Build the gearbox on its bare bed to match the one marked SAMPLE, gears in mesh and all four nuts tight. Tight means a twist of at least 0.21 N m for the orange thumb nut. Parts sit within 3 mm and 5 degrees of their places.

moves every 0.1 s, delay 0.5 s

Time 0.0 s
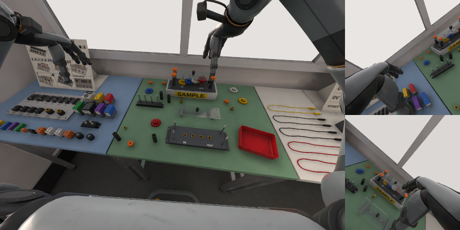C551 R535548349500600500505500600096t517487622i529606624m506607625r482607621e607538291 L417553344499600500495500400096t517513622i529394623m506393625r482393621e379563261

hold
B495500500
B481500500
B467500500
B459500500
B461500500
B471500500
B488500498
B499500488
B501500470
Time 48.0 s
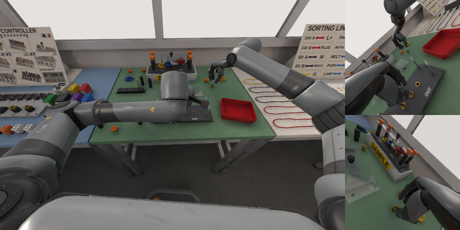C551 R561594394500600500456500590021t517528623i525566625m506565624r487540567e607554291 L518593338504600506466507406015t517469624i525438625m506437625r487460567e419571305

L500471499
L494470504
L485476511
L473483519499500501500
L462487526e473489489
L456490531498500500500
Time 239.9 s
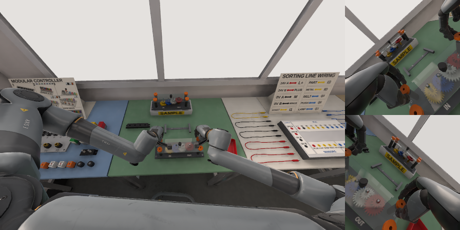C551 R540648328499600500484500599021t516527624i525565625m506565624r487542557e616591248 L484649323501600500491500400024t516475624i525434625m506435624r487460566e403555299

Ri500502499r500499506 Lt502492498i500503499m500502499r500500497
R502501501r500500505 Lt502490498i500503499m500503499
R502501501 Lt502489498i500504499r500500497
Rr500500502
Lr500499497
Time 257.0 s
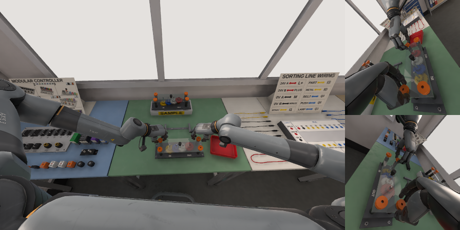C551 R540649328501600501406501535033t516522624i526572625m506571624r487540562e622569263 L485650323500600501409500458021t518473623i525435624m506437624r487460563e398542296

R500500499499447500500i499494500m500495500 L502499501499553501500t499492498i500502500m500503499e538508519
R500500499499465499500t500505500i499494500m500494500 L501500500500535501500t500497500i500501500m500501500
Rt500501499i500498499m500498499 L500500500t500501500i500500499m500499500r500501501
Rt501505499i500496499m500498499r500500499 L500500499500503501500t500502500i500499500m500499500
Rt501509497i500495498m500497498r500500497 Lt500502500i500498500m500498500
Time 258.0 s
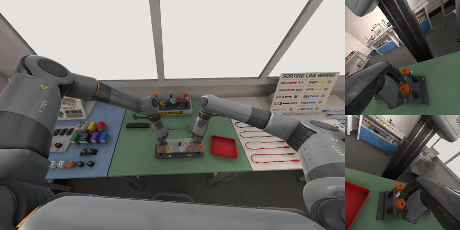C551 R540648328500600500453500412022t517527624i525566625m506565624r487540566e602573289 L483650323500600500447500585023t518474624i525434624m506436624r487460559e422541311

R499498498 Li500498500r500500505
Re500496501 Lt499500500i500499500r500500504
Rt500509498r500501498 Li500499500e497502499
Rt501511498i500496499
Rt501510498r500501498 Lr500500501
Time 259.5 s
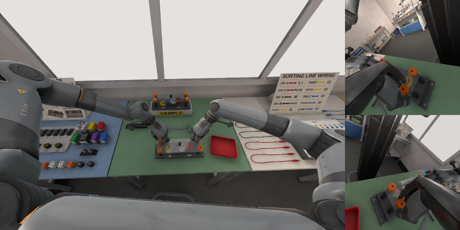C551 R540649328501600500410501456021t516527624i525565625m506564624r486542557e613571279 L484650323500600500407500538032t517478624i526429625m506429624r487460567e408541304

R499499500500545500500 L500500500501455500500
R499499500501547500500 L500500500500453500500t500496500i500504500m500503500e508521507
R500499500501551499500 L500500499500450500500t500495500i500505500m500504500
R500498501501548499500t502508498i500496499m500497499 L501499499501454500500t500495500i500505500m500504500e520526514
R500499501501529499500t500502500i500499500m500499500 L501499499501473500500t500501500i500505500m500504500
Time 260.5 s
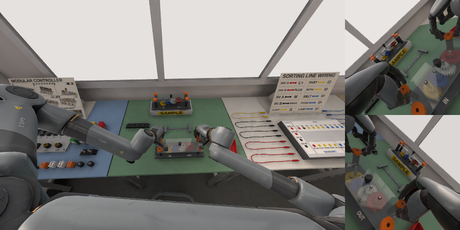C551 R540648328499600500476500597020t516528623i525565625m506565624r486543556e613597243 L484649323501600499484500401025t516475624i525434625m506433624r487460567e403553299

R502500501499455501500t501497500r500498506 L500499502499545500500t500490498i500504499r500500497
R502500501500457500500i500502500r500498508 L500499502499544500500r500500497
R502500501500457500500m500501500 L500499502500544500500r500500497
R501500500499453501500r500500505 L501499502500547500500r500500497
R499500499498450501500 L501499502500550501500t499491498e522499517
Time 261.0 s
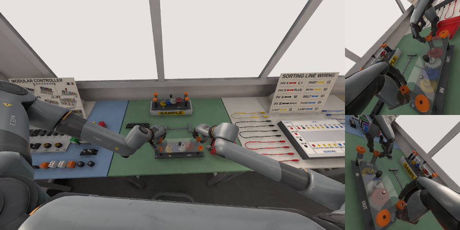C551 R539648328501600500434500576026t515525624i525568625m506567624r486543556e620584251 L485649323499600501441500420021t518474623i525436625m506435624r487460565e399546297

R498500500498447501500r500500502 L501499502500552501500r500499497
R499500500499445500500t500504500i500496500m500497500 L501500501499554501500
R500499499499444500500t500506500i499494500m500495500 L502499501499556501500
R500499498498447500500t500506500 L502499501500552501500t500493498i500503499e541503521
R500499499498466499500t500505500i500495500m500495500 L501500501500532501500t500498500i500501500m500501500
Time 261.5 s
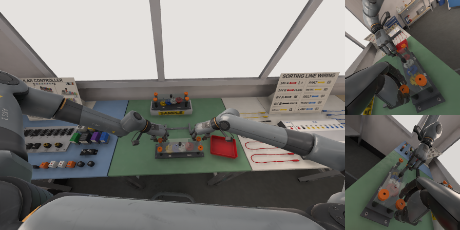C551 R540648328501600502400501502032t516522624i526571625m506571624r487540565e620569269 L485650323500600501400500492021t518473624i525436625m506436624r487460560e402540299

R499500499499491499500t500503499i500498499m500499500 L501500500500507501500t500501500i500499500m500499500r500500501
R500500499500520499500t501506498i500496499m500499499r500500499 L501500500500479500500t499502500i500499500m500498500
R500500499500543500500t501510497i500494498m500498498r500500497 L501501500500457499500t499502500i500498500m500498500
R500500499500553500500t502511497m500497498 L500500500500447499500t500502500i500498500m500497500
R500499499500555500500i499493498m500497499r500500497e532492464 L499499499500445499500t500504500i500497500m500497500
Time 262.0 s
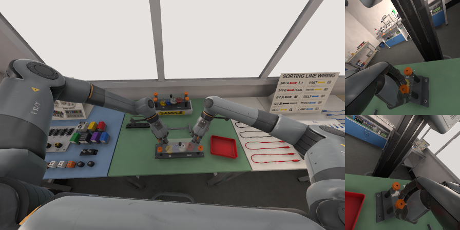C551 R540648328499600501444500417024t517526624i525566625m506567625r487540567e605574286 L484650322501600500439500579021t517473624i525436625m506436624r487459557e419542309

R500499499500554500500r500500497 L499499499500447499500m500497500
R500500499500552500500r500500497 L500500499500449499500t500502500i500497500r500501502
R500500499500548501500r500500497e517499466 L500500500501452499500m500498501r500501505
R500500499501544501500e511512464 L500500500501456499500t500499500r500501506
R499500499501543500500r500501497 L500500499501457499500r500500505
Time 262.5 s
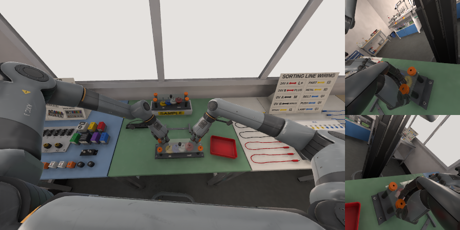C551 R540649328501600500415501448021t516528623i525566625m506564623r487540564e611574279 L484651323500600500410500545026t517475624i525433625m506433624r487459558e410542304

R499499499501544500500 L500500499500456499500r500500504
R498499499501546500500 L500500499500455500500t500498500i500503500m500502500
R499500500501550500500t503510498r500501498 L501500500501451500500t500495500i499506500m500506500
R499499500501552500500t503509499i500495499r500501499 L501499500501449500500e518529513
R499499500501537500500t501504500i500498500m500499500 L501499499501465500500t499500500i499506500m500506500
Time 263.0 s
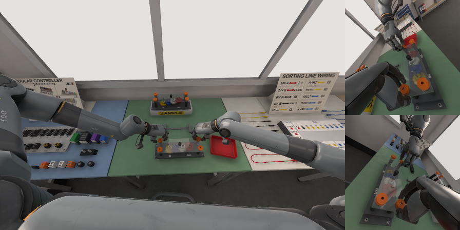C551 R540649328501600499408501538021t516528623i525566625m506564623r487540560e622572261 L484650323500600500411500455032t517478624i526429625m506430625r487460563e399541297

R499500500501516500500t499500500i500501500m500501500r500499501 L501499500501486501500t500497499i500501499m500500499
Rt500499500m500501500 Lt501493499i500503499m500501499r500499498
R500500500t500498500i500502500m500502500 Lt502488497i500503498m500502498r500500497
Rt501498499i500503500m500503500
Rt501497499i500504500m500503500 Lt502489498i500505499m500504499r500500497
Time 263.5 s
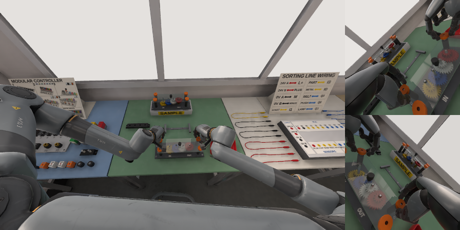C551 R540648328500600499471501596021t516528623i525566625m506564624r487542557e614595244 L484650324501600500480500402025t517475624i525434625m506434625r487460566e402553299

Rm500503500r500500502 Li499506499r500500497
Rt501498500m500503500r500499505
Rr500499506 Lr500500497
R501501501m500501501r500500506 L501500501t502489497m500502499
Rm500501501r500500504
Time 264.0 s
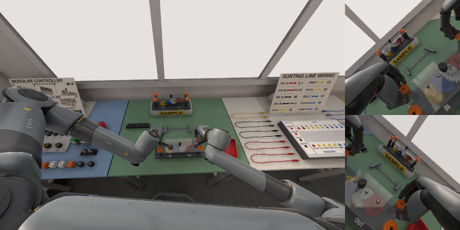C551 R540648328499600500485500599026t515525624i525568625m506567624r487541558e611599242 L484650323500600500492500400021t516473623i525435624m506436623r487460564e404555300

Lr500499498
hold
Rr500500501
R500501500500491500500 L501499501500509500500r500499499
R500501500500470500500 L501500501500530500500e488483492
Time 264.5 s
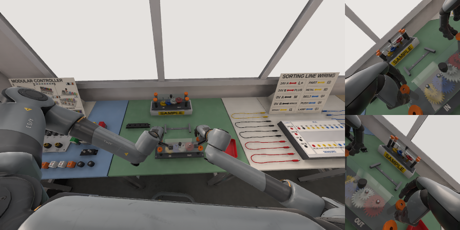C551 R540649328500600500485500599032t516522623i526571625m506571624r487540565e611599242 L485650324500600500492500400021t516474624i525436624m506437624r487460559e404555300

R500501500500454500500 L501500501500546500500
R501500500500450500500 L501500501499549500500e486474490
R502499501499453501500e517451536 L501500500499548500500
R502499502499456501500 L501499500500546500500
R501499501500457501500 L501499500500544500500
R501499501500456501500 L501500500499544500500
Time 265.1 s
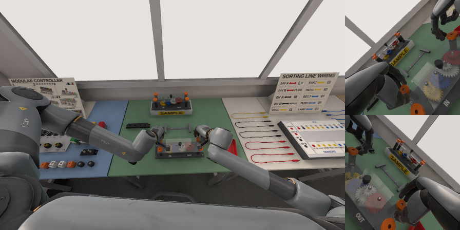C551 R540649328500600500465500594032t517522623i526571625m506571625r487540567e615594244 L485650324500600501473500404021t516474623i525436624m506438623r487458557e402552299

R500499500499453500500 L501500499499547501500
R499499500499450501500 L501499499500550501500
R499499500499447501500 L501499499500553501500
R499498499499445500500t500502501i500496500m500496500 L501500499499555501500
R499499499499444500500t500504501i499494500m500494500 L501500499499556501500
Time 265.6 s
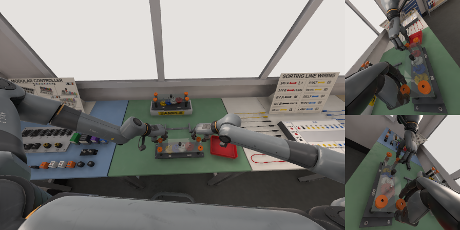C551 R540649328501600501406501534032t517522623i526571625m506571625r487540567e622571262 L485650323500600501409501460021t517474623i525436624m506438623r487458557e399542296

R500499499499449500500t500505500 L501500499500550501500t500492498i500503499m500501500
R500499499499470499500t500506500i500495500m500495500 L500500499500530501500t500498500i500501500m500501500
R500499499499495499500t500503500i500498500m500499500 L499500499499506501500t500501500i500499500m500499500
R500500499500524499500t500504499i500497499m500498499r500500499 L499501498500477501500t500502500i500499500m500498500
R500500500500545499500t501508498i500495498m500497498r500500497e527496474 L499501499500455500500t500502500i500498500m500498500
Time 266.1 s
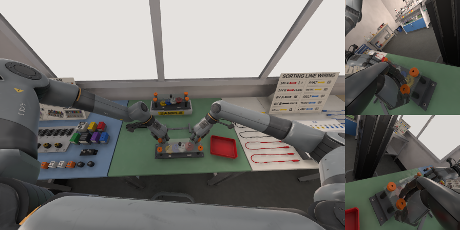C551 R540649328500600501424501435030t517523624i526569625m506569625r487540567e607574284 L484650323501600501420500560021t517474623i525436625m506438623r487458557e416541308

R500500500500554500500t502509497i500494498m500496498 L499500499500446499500t500502500i500498500m500497500
R500499500500555500500t502509497m500495498r500500497 L499500499500445499500t500503500i500497500m500497500
R501499500500553500500r500500497 L499500499500447499500t500501500i500496500m500495500r500501504
R501500500501551500500t501509498r500500497e523488468 L499499500500449499500m500496501r500502506
R500499500501547500500r500500497e517497468 L499500500500452499500m500496501r500502506
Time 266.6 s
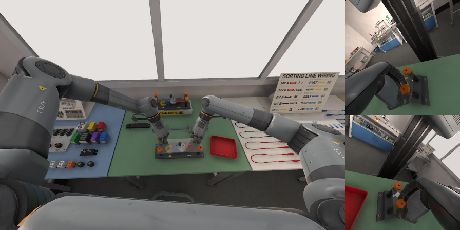C551 R540649328500600500439500421022t516527624i525566625m506565625r487540567e605574285 L484650322500600500434500575024t517475624i525434625m506437623r487458557e418541309

R500499500501544501500i499493498r500500497e510513465 L499500500501455499500r500501505
R500499500501544501500 L500500500501456499500r500500504
R500499500501545500500m500496499r500501498 L500500499501456500500
R499499500501546500500 L501500499501455500500t500498500i500503500m500502500e505521504
R500499500501549500500e476553465 L501500499501451500500t500495500i499505500m500505500
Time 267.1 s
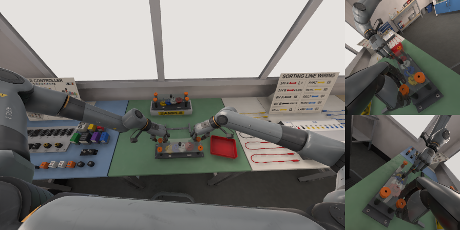C551 R540649328501600499400501507020t517528623i525566625m506564624r487540562e620570268 L484650323500600500401500486031t517478623i526430625m506431624r487459560e402540299

R500499501501551499500t501507498i500496499m500497499r500501499 L500500499501449500500i499505500e518529513
R501499501501535499500t501503500i500498500m500499500r500500499 L500500499501465500500t500496500i499505500m500505500
R501499501501511499500t500499500i500501500m500501500r500499500 L501498501501489500500t500496500i500504500m500504500
R500499500501481499500t500499500i500501500r500499501 L501499501500518501500t500499500i500502500m500501500
R500500500500458500500t500499500i500502500m500502500 L501500501500542501500t501494499i500502499m500501499r500500499e484474490
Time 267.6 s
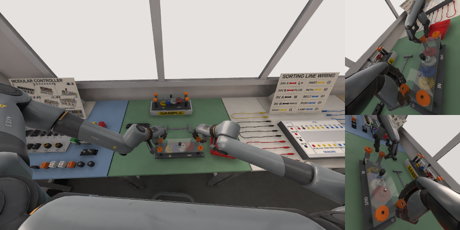C551 R540650328500600499439501579021t516528623i525565624m506564624r487541558e620584250 L484650323500600500445500416031t517477623i526429625m506429624r487460566e398548296

R500500500500450500500t500498500i500503500m500503500 L501500501500550501500t501490497i500504498m500502498r500500497
R500500500500451501500t500497500i500504500m500504500 L500500501500549500500t500489497m500503499
R501500501499454501500m500504500r500500501 L499500501500546500500t500488497i500504499m500504499r500500497e496479497
R501499501499457501500m500503500r500500504 L499499501500544500500r500500497
R501499501500458501500m500502500r500499506 L501499501499544500500
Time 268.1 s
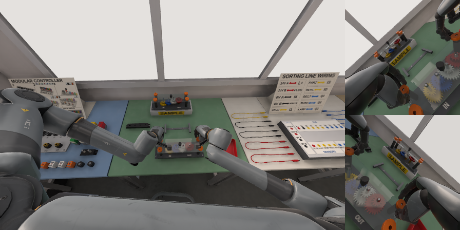C551 R540649328500600500471500596023t516526624i525566625m506565624r487541558e614596243 L485650323500600500480500402022t517474624i525435625m506436625r487460566e402554299

R501499501500454501500r500499506 L501499501499546501500i500505499r500500497
R499499500499451501500r500500504 L501499501500549501500t499489497r500500497
R498498500499448501500 L501500501500552500500
R498499500499445501500t500502500i500499500m500499500r500500502 L501499501499554501500r500499498
R499499499499444500500t500505500i500495500m500495500r500500501 L502499501500555501500
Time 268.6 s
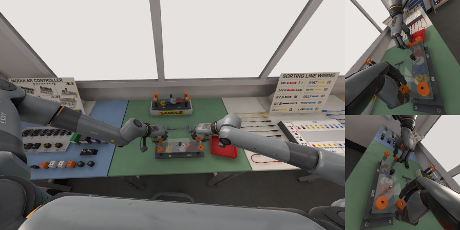C551 R540649328501600500408501539031t516523624i526571625m506570625r487541560e623571262 L485650323500600501411501453021t518473623i525436624m506436624r487460562e399542296

R499500499499445500500 L502500501500555501500t500490498i500504499r500499499
R499499499499460500500t500505500i499495500m500495500 L501499500500539501500t500496499i500502499m500501499
R500499499t500499500m500498500 L501500500500517501500t500501500i500499500m500499500r500501501
Rt501504499i500498499m500499499 L501500500500505501500m500499500
Rt501508498i500496499m500498499r500500497 Lt499502500i500499500m500498500
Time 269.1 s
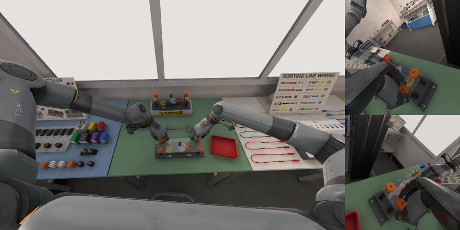C551 R540649328500600501413501450031t516523624i526571625m506571625r487540566e612572279 L484650322500600501410500544020t517473623i525436624m506436624r487460559e410540305

Rt501511497i500495498m500496498 Lt499502500i500498500m500497500
Rr500500497 Lt499504500i500496500m500496500
Rt501510498i500495499m500496499r500500497
R499499499500499500500r500500497 Lt500501500i500497500m500497500r500500502
R499499499500506500500r500500497 L500500499500493500500i500498500r500500505
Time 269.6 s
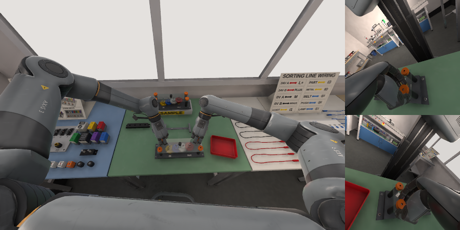C551 R540648328499600500453500412024t516526624i525566625m506566625r487540567e603574288 L484650323500600501447500585023t518474624i525435624m506435624r487459558e422541311

R500500499500528500500r500500497e516497486 L500500499500472499500r500500506
R500500500500547500500 L499500499500453499500i500499500r500500505
R500499499500554500500t502510498r500501497 L499499499500446499500r500500503
R500499499500555500500 L499499499500445499500r500500502
R500500500500553500500e527488466 L499500500500447499500
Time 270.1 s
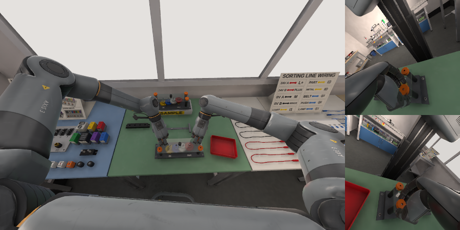C551 R540649328500600500453500411021t516528623i525566625m506565624r487540562e602574288 L484650323500600500448500585031t517478624i526431624m506431624r487460559e422541311

R500500501501551500500r500501499 L499500500500449499500
R500500500501548500500e516501466 L499500500501452499500
R499500499501545501500e508525458 L500499500501455499500
R499500500501545501500e500538456 L501499499501455499500
R499500500501546500500 L500500499501453499500
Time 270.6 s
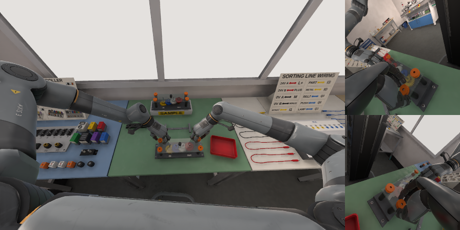C551 R540649328501600500404501471021t516528624i525566625m506565624r487541558e615572275 L484650323499600500402499522032t517477624i526429625m506430624r487460566e407540303

R499500500501548499500 L500500500501451499500t500496500i500503500m500503501
R499500501501552499500 L500500500501448500500t500495500i500504500m500504501e514528511
R500499501501548500500t502506498i500497499m500497499r500501500 L500500500501453500500t500495500i500504500m500504500
R501499501501528500500t501502500i500499500m500499500r500501500 L501499500501474500500t500496500i500505500m500506500
R501500501501503499500t500499500i500501500m500501500r500499500 L501499501500498501500t500501500i500504500
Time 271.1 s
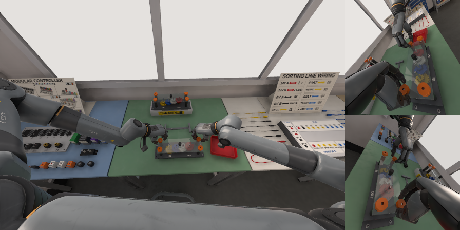C551 R540649328500600499418501557021t516528624i525566625m506565624r487542557e622578255 L484650323500600500422500437032t517477624i526429625m506430624r487460567e398543296

R500500501500474499500t500499500i500502500m500502500r500499500 L501500501500526501500t501498500i500501500m500501500e490482495
R500500500500454499500t500499500i500503500m500503500 L501500501500546501500t501493498i500501499m500500499r500500498
R500500500500449500500t500498500i500503500m500503500 L501500500500551501500t501488497i500502499m500502498r500500497e486475490
R500500501500451501500t500496500i500504500m500504500 L500499501500549500500i500503499m500503498
R502500501500453501500r500499504e510457537 L500499501499547500500t500489497i500504499m500504498r500500497
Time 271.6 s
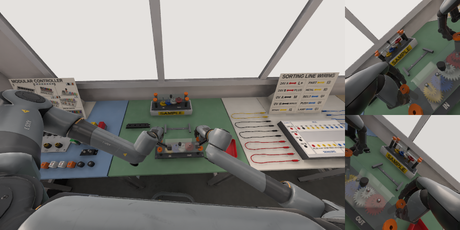C551 R540649328499600500483500599022t516527623i525566625m506565624r486543557e610600241 L484650323501600500491500400024t516474624i525433625m506434625r487460567e403556299

R502499501499455500500t501498500r500499505 L500499501499545500500r500500497
R501499501499454500500r500500506 L501499501500546500500t500490498
R500499500499451501500r500500506 L501499501500550500500m500504499r500500497
R499499500499447502500 L501499501499553500500e525498519
R498499500499445501500r500499503 L501499501499554501500
